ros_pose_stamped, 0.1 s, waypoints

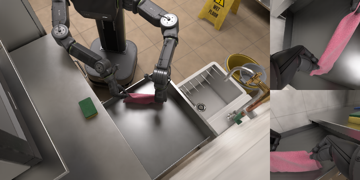R 593 284 103, -1 75 -66, 100 0 -2, 0, tips 13 32 106, 19 41 105, 7 41 107, -8 36 47, -18 35 43. L 566 464 100, -43 17 -89, -90 -2 44, 0, tips 10 -32 105, 20 -39 105, 3 -42 107, -8 -36 47, -18 -35 43. Camera 1042 416 1141, -42 -8 -90, -18 98 0
right_pose: {position: {x: 0.5930, y: 0.2836, z: 0.1034}, orientation: {x: -0.647, y: -0.640, z: -0.286, w: 0.300}}
right_gripper: {position: 0.0000}
right_thumb: {thumb_x: 0.0127, thumb_y: 0.0315, thumb_z: 0.1057}
right_index: {index_x: 0.0191, index_y: 0.0410, index_z: 0.1052}
right_middle: {middle_x: 0.0070, middle_y: 0.0415, middle_z: 0.1068}
right_ring: {ring_x: -0.0082, ring_y: 0.0358, ring_z: 0.0470}
right_little: {little_x: -0.0184, little_y: 0.0350, little_z: 0.0429}
left_pose: {position: {x: 0.5659, y: 0.4642, z: 0.1000}, orientation: {x: 0.680, y: -0.694, z: -0.217, w: 0.099}}
left_gripper: {position: 0.0000}
left_thumb: {thumb_x: 0.0101, thumb_y: -0.0321, thumb_z: 0.1054}
left_index: {index_x: 0.0196, index_y: -0.0395, index_z: 0.1047}
left_middle: {middle_x: 0.0030, middle_y: -0.0420, middle_z: 0.1072}
left_ring: {ring_x: -0.0083, ring_y: -0.0357, ring_z: 0.0468}
left_little: {little_x: -0.0182, little_y: -0.0351, little_z: 0.0427}

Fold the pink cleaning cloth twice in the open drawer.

right_pose: {position: {x: 0.5925, y: 0.2830, z: 0.0998}, orientation: {x: -0.648, y: -0.640, z: -0.285, w: 0.299}}
right_thumb: {thumb_x: 0.0138, thumb_y: 0.0522, thumb_z: 0.0981}
right_index: {index_x: 0.0174, index_y: 0.0330, index_z: 0.1012}
right_middle: {middle_x: 0.0036, middle_y: 0.0310, middle_z: 0.1007}
right_ring: {ring_x: -0.0083, ring_y: 0.0343, ring_z: 0.0483}
right_little: {little_x: -0.0179, little_y: 0.0343, little_z: 0.0429}
left_pose: {position: {x: 0.5653, y: 0.4634, z: 0.0967}, orientation: {x: 0.679, y: -0.694, z: -0.218, w: 0.100}}
left_thumb: {thumb_x: 0.0145, thumb_y: -0.0532, thumb_z: 0.0976}
left_index: {index_x: 0.0177, index_y: -0.0339, index_z: 0.1021}
left_middle: {middle_x: 0.0043, middle_y: -0.0306, middle_z: 0.1010}
left_ring: {ring_x: -0.0084, ring_y: -0.0359, ring_z: 0.0466}
left_little: {little_x: -0.0175, little_y: -0.0344, little_z: 0.0435}
